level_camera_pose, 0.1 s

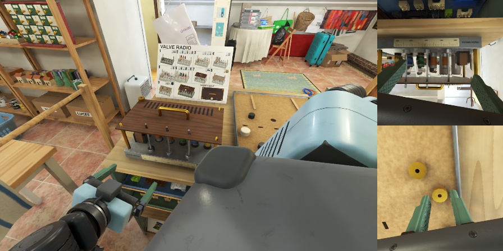R 430 430 387, 0 100 0, -9 0 -100, 33. L -147 367 225, 21 45 87, -92 -20 33, 110. Base. Head -55 40. Camera 1321, 0 64 77, 100 0 0
R608608347500600500491500400033 L463592306521545587408480533110 B500500500 E500500

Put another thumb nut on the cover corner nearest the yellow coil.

hold
